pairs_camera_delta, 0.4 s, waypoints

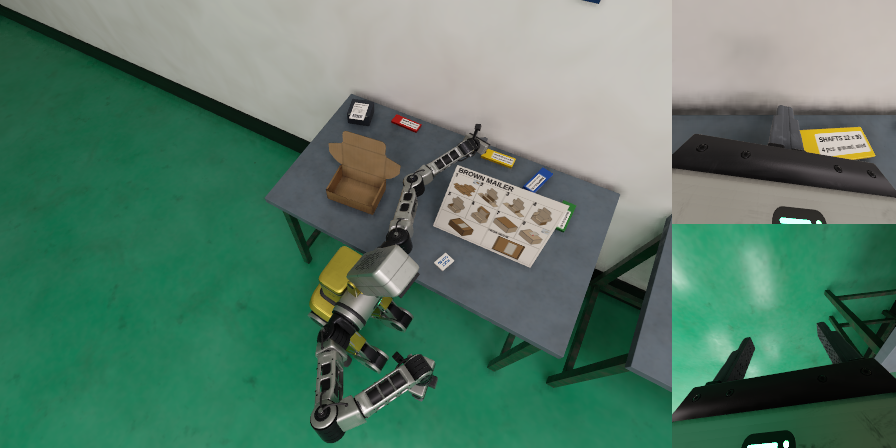R 289 520 1195, 28 54 79, 43 -81 40, 88. L 712 -403 1753, 68 -34 66, 69 60 -41, 0. Base. Camera 1459, -9 -48 -87

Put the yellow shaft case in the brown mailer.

R: position x=+0 y=+0 z=+0 | L: position x=+24 y=+9 z=+11 grip=+1 | base forward=+0 left=+0 turn_left=+0.0
